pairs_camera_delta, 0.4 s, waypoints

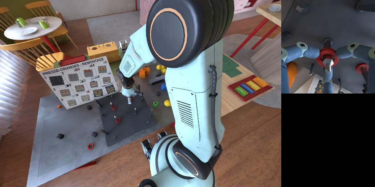R -75 32 685, 0 54 84, -84 46 -29, 33, tips 0 -25 132, 21 11 132, -22 12 132. Base. Camera 1489, 0 -53 -85

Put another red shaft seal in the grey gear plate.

position x=+0 y=+5 z=+9 grip=-15 thumb thumb_x=+0 thumb_y=+3 thumb_z=-1 index index_x=-3 index_y=-1 index_z=-2 middle middle_x=+4 middle_y=-3 middle_z=-2 | base forward=+0 left=+0 turn_left=+0.0
